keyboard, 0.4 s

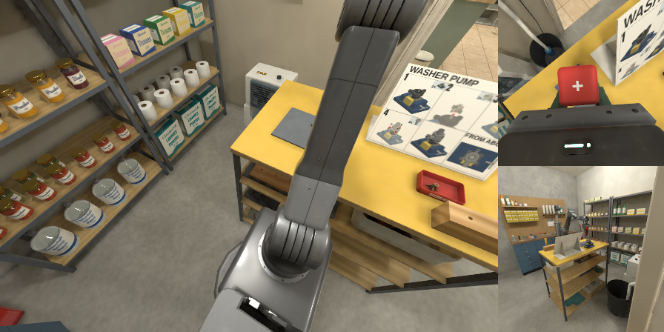R 455 368 717, 38 90 20, 45 0 -89, 42. Base. Head 29 54. Camera 1518, 0 81 58, 100 0 0

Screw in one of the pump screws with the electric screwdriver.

> x13
